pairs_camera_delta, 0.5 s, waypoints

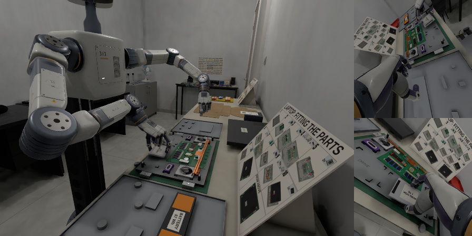R -79 133 744, 6 95 30, 97 1 -24, 59, tips 14 9 124, 23 81 125, 6 84 126, -10 42 56, -22 42 51. L 143 -19 1039, -3 95 30, 7 -30 95, 34, tips 15 -13 109, 15 -80 110, 6 -44 75, -10 -40 66, -21 -39 60. Base. Camera 380, 3 -95 -30

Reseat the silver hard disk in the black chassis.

R: position x=+12 y=-5 z=+11 rotation rx=+0.8 ry=-18.8 rz=-7.5 grip=-14 thumb thumb_x=+1 thumb_y=+18 thumb_z=-2 index index_x=+0 index_y=-8 index_z=-1 middle middle_x=+0 middle_y=-11 middle_z=-2 ring ring_x=+0 ring_y=+0 ring_z=+0 little little_x=+1 little_y=-1 little_z=+0 | L: position x=-1 y=+0 z=+1 grip=-1 thumb thumb_x=+0 thumb_y=-1 thumb_z=-1 index index_x=+0 index_y=+0 index_z=-1 middle middle_x=+0 middle_y=+0 middle_z=+0 ring ring_x=+0 ring_y=+0 ring_z=+0 little little_x=+0 little_y=+0 little_z=+1 | base forward=+0 left=+0 turn_left=+0.0
